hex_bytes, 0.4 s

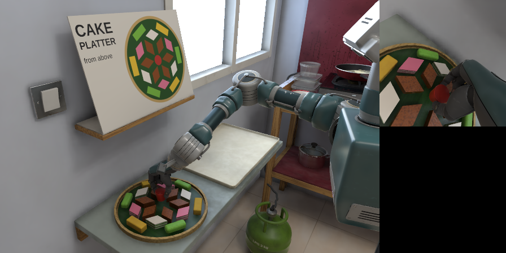R -93 603 784, 1 100 0, -81 1 58, 17, tips 15 24 124, 15 69 126, 6 44 64, -10 43 57, -22 42 52. Base. Camera 666, 0 42 91, 100 -1 0

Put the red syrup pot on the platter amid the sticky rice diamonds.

8117FC832800800800F99800800800800800800800800800800800800800800800800800800
